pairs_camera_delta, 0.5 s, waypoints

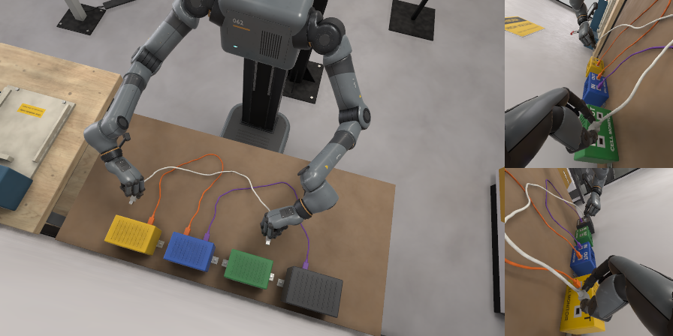R -395 88 992, -13 82 56, 84 39 -39, 4, tips 15 32 123, 25 59 125, 6 45 63, -14 43 56. L 57 216 964, -25 79 56, 95 9 30, 3, tips 16 -32 123, 25 -60 124, 6 -45 63, -14 -43 56. Base. Camera 1085, 5 -37 -93

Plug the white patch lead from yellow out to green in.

R: position x=-1 y=+3 z=+5 rotation rx=+0.2 ry=-0.3 rz=-0.4 grip=-4 thumb thumb_x=+2 thumb_y=+10 thumb_z=-3 index index_x=-1 index_y=-10 index_z=-3 middle middle_x=+0 middle_y=+0 middle_z=+0 ring ring_x=+0 ring_y=+0 ring_z=+0 | L: position x=-1 y=+4 z=+5 rotation rx=+0.0 ry=+0.1 rz=+0.2 grip=-3 thumb thumb_x=+2 thumb_y=-9 thumb_z=-3 index index_x=-1 index_y=+9 index_z=-3 middle middle_x=+0 middle_y=+1 middle_z=+1 ring ring_x=+0 ring_y=+1 ring_z=+0 | base forward=+0 left=+0 turn_left=+0.0
